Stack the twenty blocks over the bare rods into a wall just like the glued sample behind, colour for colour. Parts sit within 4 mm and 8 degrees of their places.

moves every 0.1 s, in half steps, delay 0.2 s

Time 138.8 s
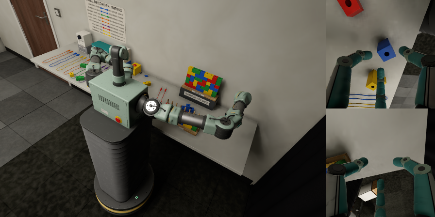C543 R632718457500600500523500403060t500462647i533519647m467519647e590662400 L453746549499600500508500400053t500550646i523487647m477487647e389677576

L497500499m502501500
L498514501
L496530502499498498500
L496538502
L496538500
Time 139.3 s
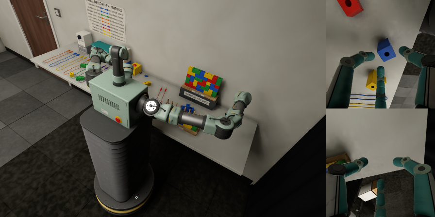C543 R632718457500600500523500403060t500462647i533519647m467519647e590662400 L453747549499600500508500400048t500550646i520489647m480489647e389678576

L497526499
hold
hold
hold
hold
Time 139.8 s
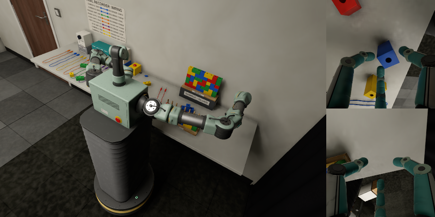C543 R632718457500600500523500403060t500462647i533519647m467519647e590662400 L453753549500600500508500400048t500550646i520489647m480489647e389681576

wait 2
Lt500491500i497502500m503502500
hold
Lt500492500
Lt500492500i497502500m503502500
Lt500493500i497502500m503502500
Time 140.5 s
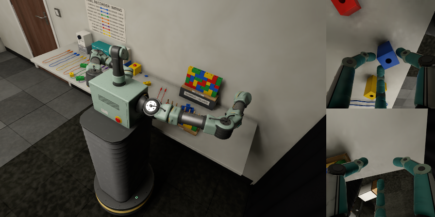C543 R632718457500600500523500403060t500462647i533519647m467519647e590662400 L453753549500600500508500400039t500542646i517490647m483490647e389681576

Lt500493500i496502500m503502500
Lt500493500m503502500
Lt500492499i497502500m503502500
Lt500490499i497503500m503503500
Lt500489497i497505499m503505499
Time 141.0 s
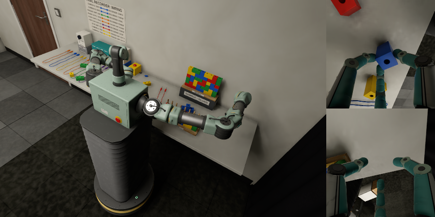C543 R632718457500600500523500403060t500462647i533519647m467519647e590662400 L453753549500600500508500400032t500537647i514490648m485490648e389681576

Lt500488497i496508498m503507498
Li496509497m504509497
hold
hold
L497490499
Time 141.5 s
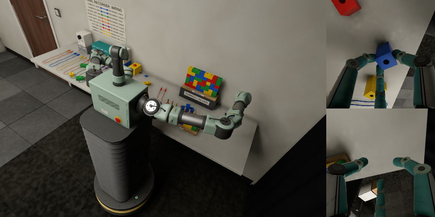C543 R632718457500600500523500403060t500462647i533519647m467519647e590662400 L453752549500600500508500400030t500536647i514490648m486490648e389681576

L497478499
L499456498
L506432495500502500500
L525408486502506499500
L550392475502512499500
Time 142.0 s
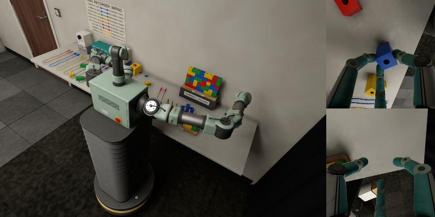C543 R632718457500600500523500403060t500462647i533519647m467519647e590662400 L453748549500600500508500400030t500536647i514491648m486491648e389678576

L584382461502518499500
L611378449503524501500
L633376441503528501500
L643376434503530501500
L648378429502532499500e681416472
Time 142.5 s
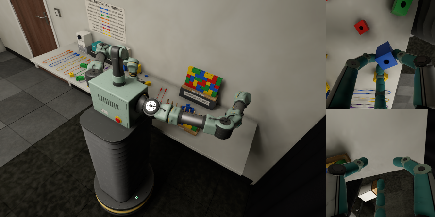C543 R632718457500600500523500403060t500462647i533519647m467519647e590662400 L472724541500600502495502400030t500536647i514491648m486491648e410665579

L647382428502532499500e671418456
L647398428502532499500
L648416429502532499500
L648442429502532499500
L651464430502532499500
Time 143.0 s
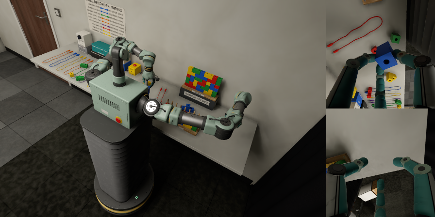C543 R632719457500600500523500403060t500462647i533519647m467519647e590663400 L498706529500600503476503403030t500536647i514491648m486491648e442649571

L651482430502532499500
L649492431503530497500e631492406
L638496436503528497500e617498406
L623496443503526497500e601500409
L594496456503520497500e577502425
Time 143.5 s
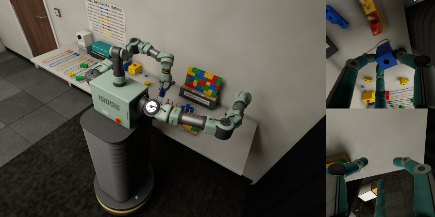C543 R632719457500600500523500403060t500462647i533519647m467519647e590663400 L527702516501600504457504410030t500536647i514491648m486491648e468643554

L565498470501516497500
L536498483
hold
hold
hold
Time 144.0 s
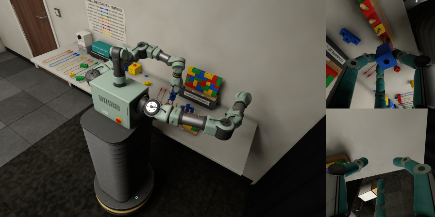C543 R632718457500600500523500403060t500462647i533519647m467519647e590663400 L540701510502600504448505415030t500536647i514491648m486491648e478643544

hold
L498506496
L500516496499500498500
L500526496
L499534498
L497546499
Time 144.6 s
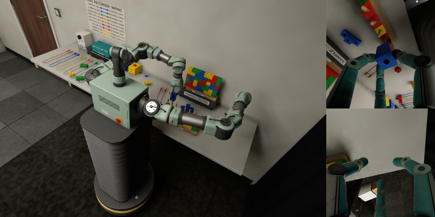C543 R632718457500600500523500403060t500462647i533519647m467519647e590663400 L541703510503600504448505415030t500536647i514491648m486491648e479645544

L496564500
L497588499
L497610499
L497612499
L497602499e511580504
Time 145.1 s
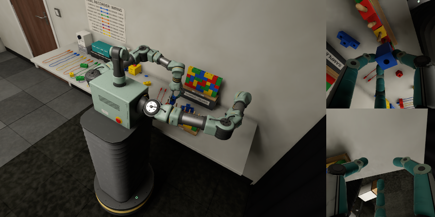C543 R632718457500600500523500403060t500462647i533519647m467519647e590663400 L541715510503600504448505415030t500536647i514491648m486491648e480653546

L497576499e509560500
L497552497e506546499
L497530499500500500500
hold
L497504499
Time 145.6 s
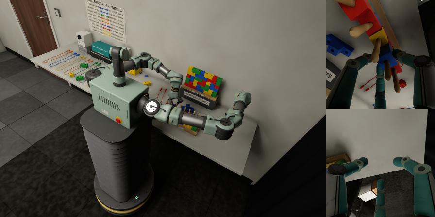C543 R632718457500600500523500403060t500462647i533519647m467519647e590662400 L541731510503600504448505415030t500536647i513491648m486491648e481664547

hold
hold
L497496499t500498499i497506498m503506498
L497494499t500499500i499502500m501502500
Lt500501500i501499500m499499500
L497490499t500501500i502498500m498498500
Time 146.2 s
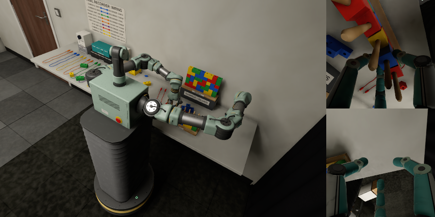C543 R632718457500600500523500403060t500462647i533519647m467519647e590662400 L541733510503600504448505415031t500538647i513491648m486491648e481665547

L497482499t500502500i504498500m497498500
L497468499t500503500i505498500m496498500
L496440500t500509499i516492499m484491499
L495412498t500516499i524488498m477488498
L495396498t500512499
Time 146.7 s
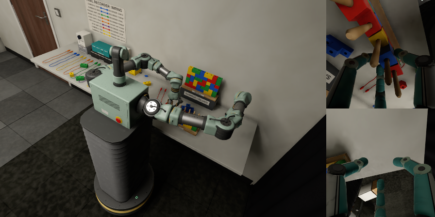C543 R632718457500600500523500403060t500462647i533519647m467519647e590662400 L541730510503600504448505415040t500541648i517488648m482489648e481662546

L493400499t500504500i512494499
L483424506500496500500t500497500
L468452512500494500500t500494500
L438474529498486501500t500493500
L408488545498480501500e435504565
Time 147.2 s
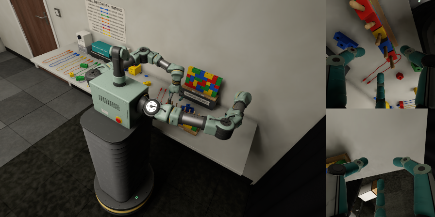C543 R632718457500600500523500403060t500462647i533519647m467519647e590662400 L540714510503600504448505414079t500552647i539477647m461477647e479651547

L376494562498472501500
L355498572498466501500
L340498578498464501500
L336498580498462501500
L334502579498462501500e344520581
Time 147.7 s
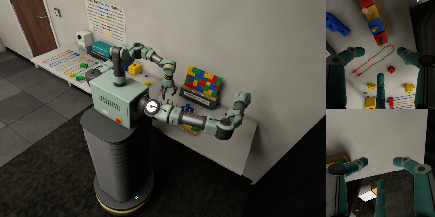C543 R632718457500600500523500403060t500462647i533519647m467519647e590662400 L519712522502600503464504407075t500546647i539477647m460477647e461651562

L334506579498460501500
L333520582497460503500
L333532582499462503500
L333550582499462503500
L334562579498462501500
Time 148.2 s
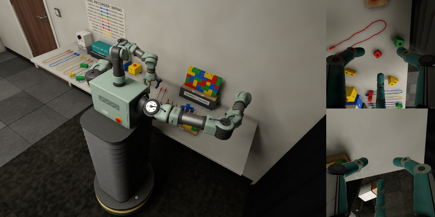C543 R632718457500600500523500403060t500462647i533519647m467519647e590663400 L491713536502600502487503401075t500546647i539477647m460477647e429655576

L334572579498462501500
L335574581498462501500
L335576581498462501500
L336576578498462501500
L345578574498464501500
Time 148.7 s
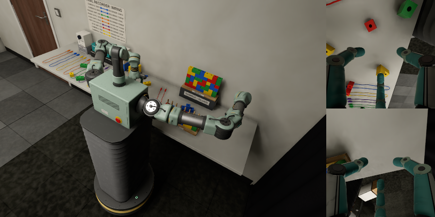C543 R632718457500600500523500403060t500462647i533519647m467519647e590663400 L457727554501600501514501401075t500546647i539477647m460477647e390665577

L358576565498468501500
L389572551500474500500
L422564536500482500500
L455550521
L476534511
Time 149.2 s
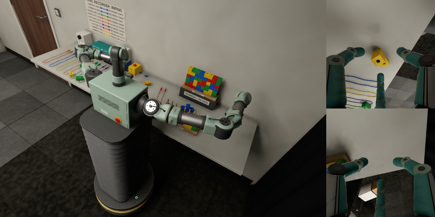C543 R632718457500600500523500403060t500462647i533519647m467519647e590663400 L434740565501600500533499406075t500546647i539477647m460477647e362672565

L491518504
L496508500
hold
hold
hold
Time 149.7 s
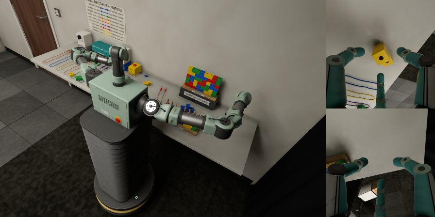C543 R632718457500600500523500403060t500462647i533519647m467519647e590663400 L430746567501600500536500407075t500546647i539477647m460477647e360674564

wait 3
L500498500
hold
hold
L499498498
hold
hold
L497510497t500491500i493504500m507504500
L495522498501498502500t500488500i490506500m510506500
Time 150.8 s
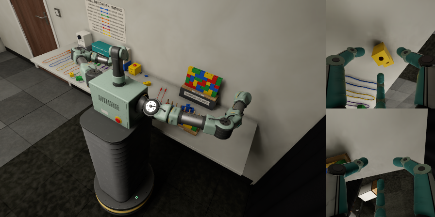C543 R632718457500600500523500403060t500462647i533519647m467519647e590663400 L430746567501600500536500407075t500546647i539477647m460477647e360674564

L495530498t500487500i489506500m510506500
L496530500t500487500i489506500m510506500
L497522499500500500500t500487500i489507500m511506500
Lt500494500i490506500m511506500
Lt500494500i495503500m505503500
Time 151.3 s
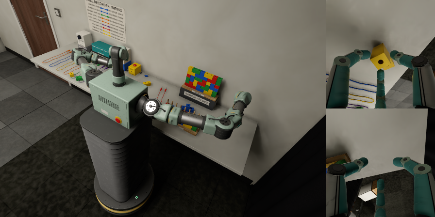C543 R632718457500600500523500403060t500462647i533519647m467519647e590663400 L430752567500600500537500407038t500525647i524486647m475486647e361676564

Lt500496498i496502498m503502498
Lt500492497i491504496m509504496
Lt500489495i485507493m514507493
L497498499i485507493m515507494
Li485507493m515507494
Lt500493497m515506494
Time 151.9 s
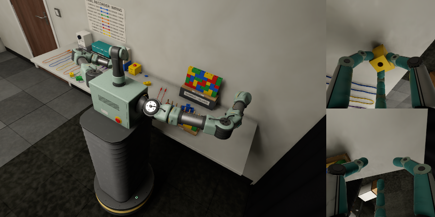C543 R632718457500600500523500403060t500462647i533519647m467519647e590663400 L430752567500600500536500407032t500520646i522488647m477488646e361676564

hold
hold
L497492499i485506494
L499482498
L501466497500498500500
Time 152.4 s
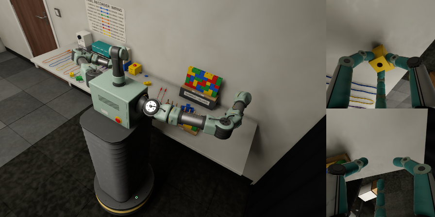C543 R632718457500600500523500403060t500462647i533519647m467519647e590663400 L429752567500600500536500407032t500520646i522489646m477488646e361676564

L508450494500494500500i484505494m516505494
L526434484500482500500
L551424472500466500500
L586416453500446500500
L616414437500428500500
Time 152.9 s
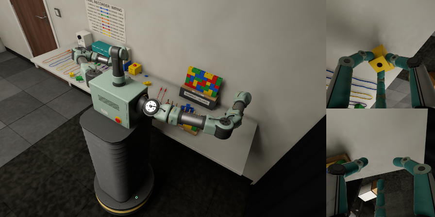C543 R632718457500600500523500403060t500462647i533519647m467519647e590663400 L433743566500600500543500410032t500520645i522488646m477487646e363673566

L637412425500414500500
L649414418500406500500i483505493
L654412413500402500500
L656412413500400500500
L656412413498400501500t500494498i484504493m516504494
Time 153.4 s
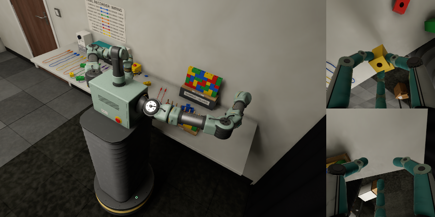C543 R632718457500600500523500403060t500462647i533519647m467519647e590663400 L458727553499600501583501444032t500520645i522488646m477487646e392670577

L653412412498400501500
L653414412498400501500
L653414412498400501500
L654422413500400500500e691474442
L654434413500400500500e681480429
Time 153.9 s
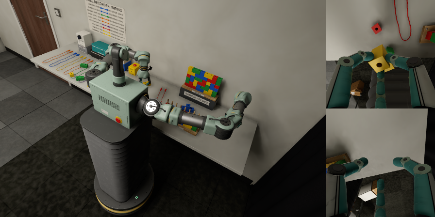C543 R632718457500600500523500403060t500462647i533519647m467519647e590663400 L491709535498600499599502513032t500520646i522488646m477487646e433665577

L654452413500400500500e672492418
L652466414499402498500t500496498
L643482418499408498500
L627492428499418498500i483504493
L597496444499436498500e583496431
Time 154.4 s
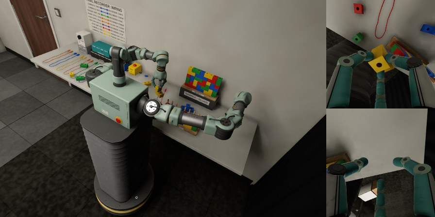C543 R632718457500600500523500403060t500462647i533519647m467519647e590663400 L518702520498600498576502565032t500520646i522488646m477487646e465662562

L567496460499454498500m516504493e559490446
L536496479499472498500i483503493
hold
L503498497t500496499
L499498498m517503494
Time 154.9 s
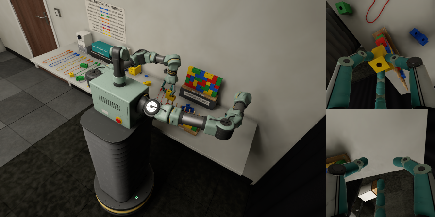C543 R632719457500600500523500403060t500462647i533519647m467519647e590663400 L532701512499600497552503586032t500520645i522487646m477487646e476661552

Lt500497499
hold
hold
L496506500502502499500
L496514500504504498500
L496524500
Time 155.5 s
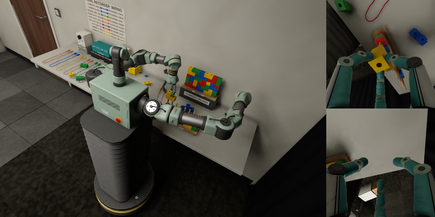C543 R632718457500600500523500403060t500462647i533519647m467519647e590663400 L532701512499600497551503586032t500520646i522487646m477486646e476662552

L497530499
L497540499500502500500
L497548499
L496554500
L496556500
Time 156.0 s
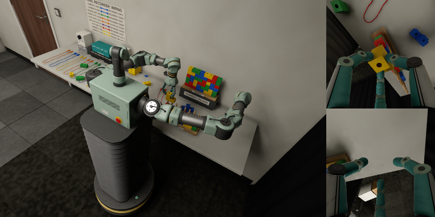C543 R632718457500600500523500403060t500462647i533519647m467519647e590663400 L532707512500600499553501585032t500520646i522487646m477486646e476666552

L496546500
L496534500
hold
L496508500
hold
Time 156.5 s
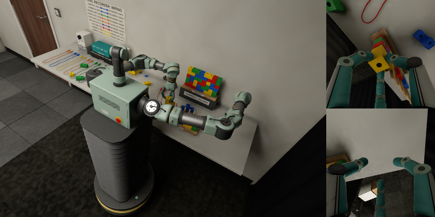C543 R632718457500600500523500403060t500462647i533519647m467519647e590663400 L532717513500600498553502585032t500520646i522487646m477486646e476672553

hold
L497498499
hold
Lt500498499i488504495m513504495
Lt500499500i495501499m505501499
L497494499t500501500i501500500m499500500
L497488499t500502500i501499500m498499500
L497480499t500503500i502498500m497498500
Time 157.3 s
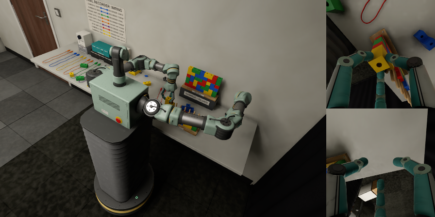C543 R632718457500600500523500403060t500462647i533519647m467519647e590663400 L532717513500600498553502585035t500521646i523487647m475486646e475673553

L497470497t500504500i503498500m497498500
L495462498t500515501i510494500m490494500
L495466498i509495500m493496500
L497474499i506497500m496498500
L497484499t500504500i502499500
